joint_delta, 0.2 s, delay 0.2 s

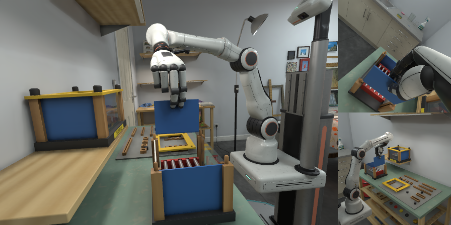R joints -11 14 68 2 116 -121, 533 244 271, -2 6 -100, -13 99 6, 0, tips 21 55 176, 33 76 178, 6 72 178, -14 61 79, -31 59 72. Torso joints 356. Base. Camera 599 813 342, -7 -98 -18, -100 8 -5

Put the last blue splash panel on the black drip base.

R500496518508484499500t499523491i498490496m501486492r499500500l501499500 B500500500
